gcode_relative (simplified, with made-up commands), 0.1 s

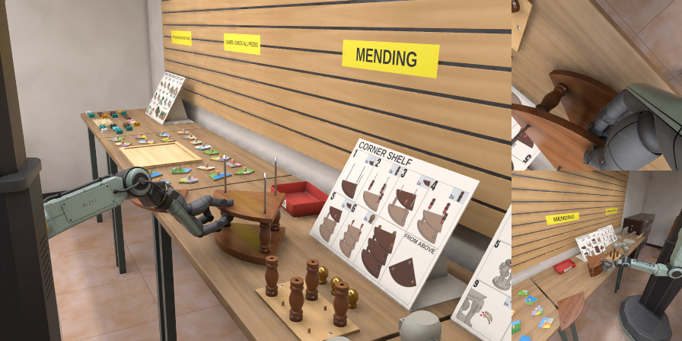R 331 -470 115, 36 -93 7, 2 -7 -100, 5, tips 19 42 148, 31 65 151, 9 66 149, -13 49 72. Base. Camera -853 -311 576, 94 -18 -29, -19 -98 0

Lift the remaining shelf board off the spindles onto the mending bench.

G91 G1 X-0.2 Y0.2 Z3.8 A0.0 B0.0 C0.0 S0.0
M100 (ring) 0.0 0.4 -1.4
